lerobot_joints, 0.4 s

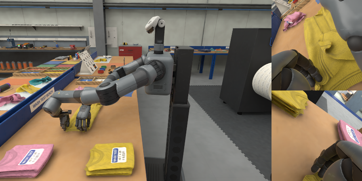R joints 68 6 -77 76 67 -46 -1, 483 257 24, 0 0 -100, 13 99 0, 26, tips 17 26 124, 25 68 125, 6 68 125, -14 68 121. L joints 55 61 -63 75 117 -58 -67, 616 264 22, 0 0 -100, -22 98 0, 25, tips 17 -26 123, 25 -68 125, 6 -68 124, -15 -69 121. Torso joints 654. Base. Camera 78 1122 606, 10 -93 -35, -99 -11 1
{"right_j1.pos": 67.7, "right_j2.pos": 6.4, "right_j3.pos": -77.0, "right_j4.pos": 76.0, "right_j5.pos": 66.7, "right_j6.pos": -46.3, "right_j7.pos": -0.5, "right_grip.pos": 27, "right_thumb_x.pos": 16.9, "right_thumb_y.pos": 25.6, "right_thumb_z.pos": 123.7, "right_index_x.pos": 25.4, "right_index_y.pos": 67.7, "right_index_z.pos": 124.6, "right_middle_x.pos": 5.6, "right_middle_y.pos": 68.0, "right_middle_z.pos": 124.6, "right_ring_x.pos": -14.5, "right_ring_y.pos": 68.3, "right_ring_z.pos": 121.0, "left_j1.pos": 55.4, "left_j2.pos": 61.3, "left_j3.pos": -63.3, "left_j4.pos": 75.3, "left_j5.pos": 116.7, "left_j6.pos": -58.5, "left_j7.pos": -66.7, "left_grip.pos": 27, "left_thumb_x.pos": 17.1, "left_thumb_y.pos": -25.9, "left_thumb_z.pos": 123.4, "left_index_x.pos": 25.4, "left_index_y.pos": -67.7, "left_index_z.pos": 124.7, "left_middle_x.pos": 5.6, "left_middle_y.pos": -68.0, "left_middle_z.pos": 124.4, "left_ring_x.pos": -14.5, "left_ring_y.pos": -68.8, "left_ring_z.pos": 120.7, "t1.pos": 653.8, "forward.pos": 0.0, "left.pos": 0.0, "turn_left.pos": 0.0}

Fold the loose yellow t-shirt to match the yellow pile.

{"right_j1.pos": 68.2, "right_j2.pos": 5.9, "right_j3.pos": -78.1, "right_j4.pos": 74.5, "right_j5.pos": 67.7, "right_j6.pos": -45.1, "right_j7.pos": -0.9, "right_grip.pos": 27, "right_thumb_x.pos": 16.7, "right_thumb_y.pos": 24.9, "right_thumb_z.pos": 123.7, "right_index_x.pos": 25.6, "right_index_y.pos": 68.5, "right_index_z.pos": 124.7, "right_middle_x.pos": 5.6, "right_middle_y.pos": 68.7, "right_middle_z.pos": 124.7, "right_ring_x.pos": -14.6, "right_ring_y.pos": 68.7, "right_ring_z.pos": 121.1, "left_j1.pos": 56.8, "left_j2.pos": 60.9, "left_j3.pos": -65.9, "left_j4.pos": 73.9, "left_j5.pos": 118.7, "left_j6.pos": -57.7, "left_j7.pos": -68.2, "left_grip.pos": 27, "left_thumb_x.pos": 17.2, "left_thumb_y.pos": -25.8, "left_thumb_z.pos": 123.4, "left_index_x.pos": 25.6, "left_index_y.pos": -68.0, "left_index_z.pos": 124.4, "left_middle_x.pos": 5.6, "left_middle_y.pos": -68.4, "left_middle_z.pos": 124.4, "left_ring_x.pos": -14.6, "left_ring_y.pos": -68.7, "left_ring_z.pos": 120.7, "t1.pos": 650.5, "forward.pos": 0.0, "left.pos": 0.0, "turn_left.pos": 0.0}
